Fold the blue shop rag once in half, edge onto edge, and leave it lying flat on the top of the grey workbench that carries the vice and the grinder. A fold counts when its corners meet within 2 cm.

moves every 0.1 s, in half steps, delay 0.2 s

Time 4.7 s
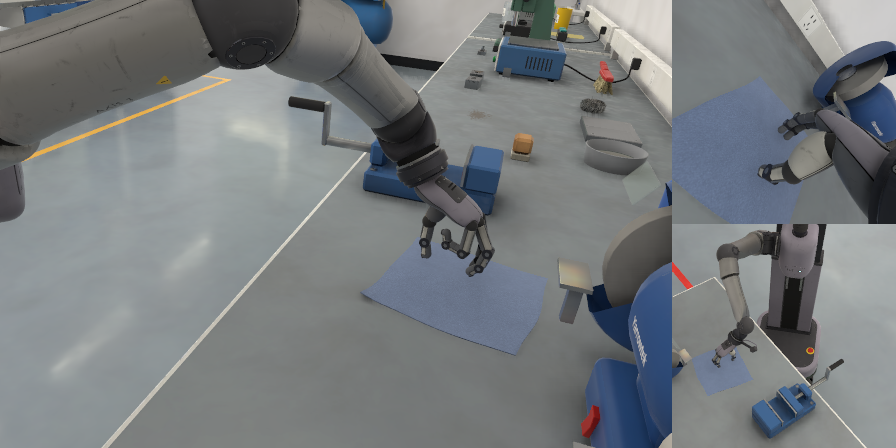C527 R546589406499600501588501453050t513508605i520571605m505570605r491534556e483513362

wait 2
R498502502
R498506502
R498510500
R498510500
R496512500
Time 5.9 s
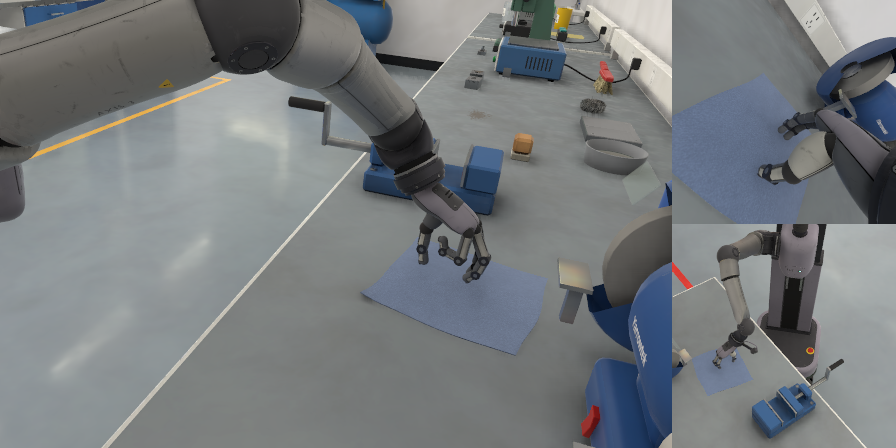C527 R545592406499600501588501453050t513508605i520571605m505570605r491534556e483514362

R498512500
R498510502
R498510502
R498510502
R498512500
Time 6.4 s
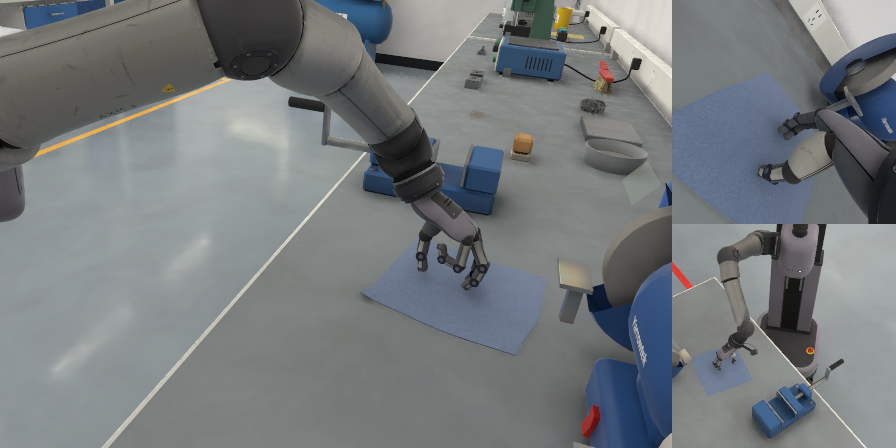C527 R545595406499600501588501453050t513508605i520571605m505570605r491534556e484515363

R498512500
R498512500
R498498502
hold
hold
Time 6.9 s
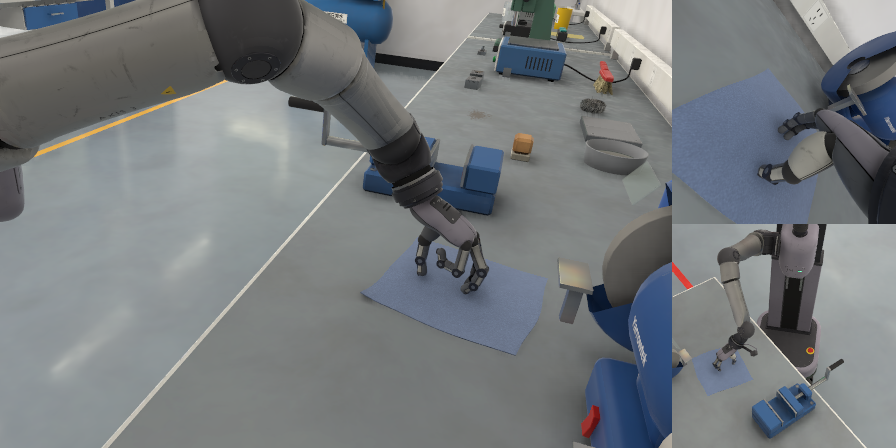C527 R545596406500600501588500453050t513508605i520571605m505570605r491534556e484516363

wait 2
Rm500501500
hold
R498502500
R496506502
R479508506500498500500m501501501
R458508511500494500500
R427508520500490500500
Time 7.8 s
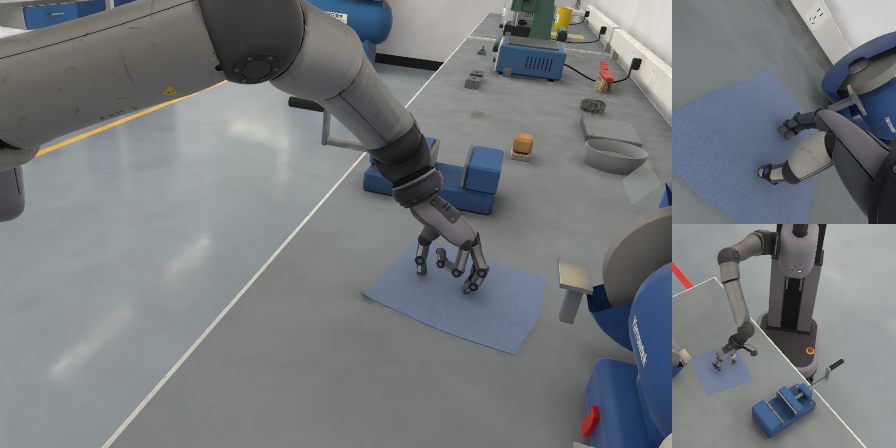C527 R545596406500600501588501453050t513508605i520571605m505571605r491534556e484516363

R402508529500486502500m500499501
R386508534500486502500
R377508537500484502500
R373508536500484502500m499498500
R373508536500484502500t500498500
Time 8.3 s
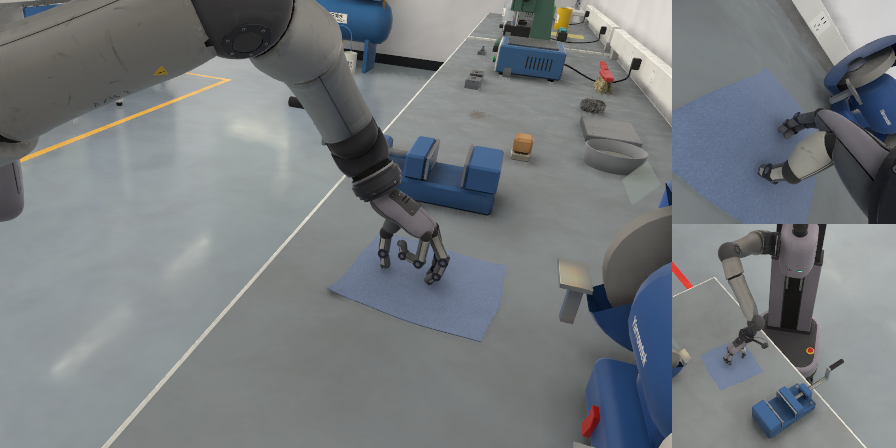C527 R531596410501600501591500459050t513509605i520571605m506572605r491534556e482511363

R377508535500484502500
R386508532500484502500m500498501
R404508528t499497500
R423508522498490502500
R448508514
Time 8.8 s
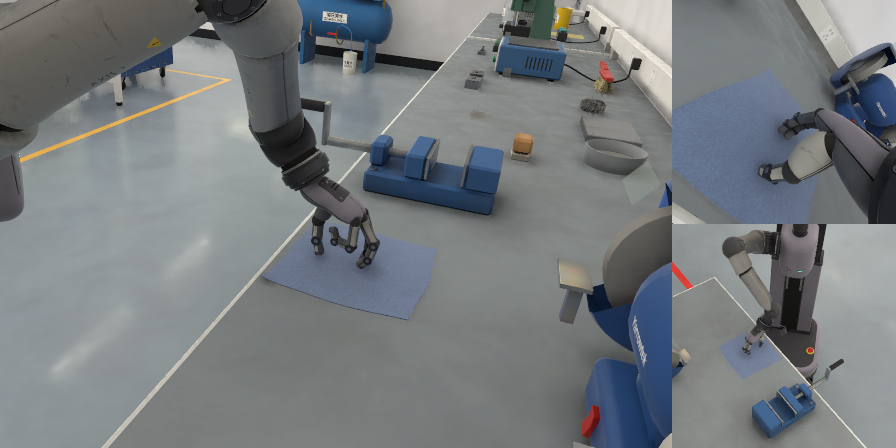C527 R511596416501600501595500468050t513509604i520571605m505571605r491534556e478505366

hold
hold
hold
hold
Rt501499500
